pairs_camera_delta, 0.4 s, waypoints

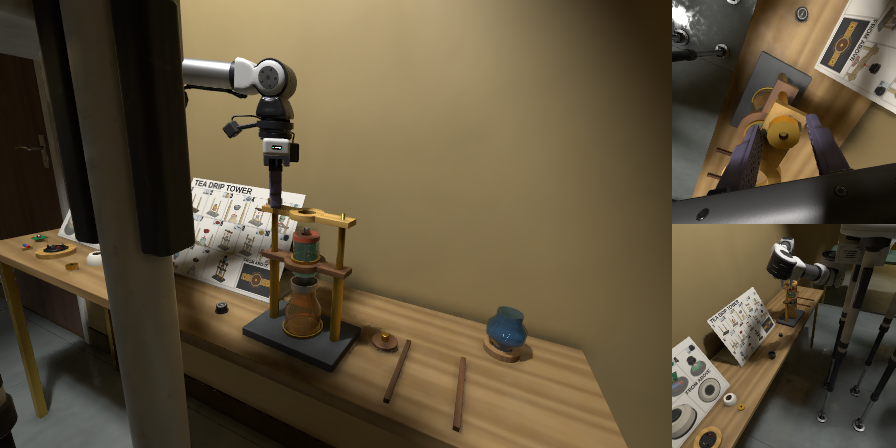R -125 -51 645, -6 96 29, -23 -30 93, 43. Base. Camera 432, 6 -96 -28

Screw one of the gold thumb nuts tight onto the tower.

rotation rx=+0.0 ry=+0.1 rz=+0.0 grip=-14 | base forward=+0 left=+0 turn_left=+0.0
